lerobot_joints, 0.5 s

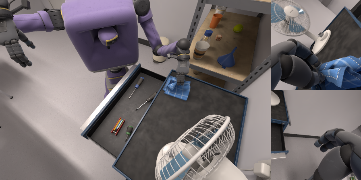R joints 122 59 -75 112 -92 98 -127, 438 -280 477, 0 0 -100, 100 0 0, 83, tips 17 -11 104, 26 92 107, 7 92 107. L joints 23 18 16 113 38 -79 -32, 535 353 199, 42 4 -91, -83 43 -37, 0, tips 17 -32 106, 26 -46 108, 7 -46 108. Torso joints 409. Camera 903 47 772, -55 8 -83, 22 97 -6
{"right_j1.pos": 121.6, "right_j2.pos": 58.6, "right_j3.pos": -75.3, "right_j4.pos": 112.3, "right_j5.pos": -91.8, "right_j6.pos": 98.2, "right_j7.pos": -127.0, "right_grip.pos": 100, "right_thumb_x.pos": 16.7, "right_thumb_y.pos": -10.8, "right_thumb_z.pos": 104.2, "right_index_x.pos": 26.3, "right_index_y.pos": 91.8, "right_index_z.pos": 106.6, "right_middle_x.pos": 7.2, "right_middle_y.pos": 91.8, "right_middle_z.pos": 106.6, "left_j1.pos": 22.8, "left_j2.pos": 17.7, "left_j3.pos": 16.1, "left_j4.pos": 112.9, "left_j5.pos": 37.7, "left_j6.pos": -79.3, "left_j7.pos": -32.0, "left_grip.pos": 0, "left_thumb_x.pos": 17.1, "left_thumb_y.pos": -32.1, "left_thumb_z.pos": 106.2, "left_index_x.pos": 26.3, "left_index_y.pos": -46.2, "left_index_z.pos": 107.9, "left_middle_x.pos": 7.2, "left_middle_y.pos": -46.2, "left_middle_z.pos": 107.9, "t1.pos": 409.2}

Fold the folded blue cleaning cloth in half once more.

{"right_j1.pos": 121.6, "right_j2.pos": 58.6, "right_j3.pos": -75.3, "right_j4.pos": 112.2, "right_j5.pos": -91.9, "right_j6.pos": 98.2, "right_j7.pos": -127.0, "right_grip.pos": 100, "right_thumb_x.pos": 16.7, "right_thumb_y.pos": -10.8, "right_thumb_z.pos": 104.2, "right_index_x.pos": 26.3, "right_index_y.pos": 91.7, "right_index_z.pos": 106.6, "right_middle_x.pos": 7.2, "right_middle_y.pos": 91.7, "right_middle_z.pos": 106.6, "left_j1.pos": 16.8, "left_j2.pos": 18.3, "left_j3.pos": 18.5, "left_j4.pos": 115.8, "left_j5.pos": 37.4, "left_j6.pos": -77.6, "left_j7.pos": -33.3, "left_grip.pos": 0, "left_thumb_x.pos": 18.8, "left_thumb_y.pos": -49.3, "left_thumb_z.pos": 100.1, "left_index_x.pos": 26.3, "left_index_y.pos": -34.1, "left_index_z.pos": 101.9, "left_middle_x.pos": 7.2, "left_middle_y.pos": -38.1, "left_middle_z.pos": 103.9, "t1.pos": 409.2}
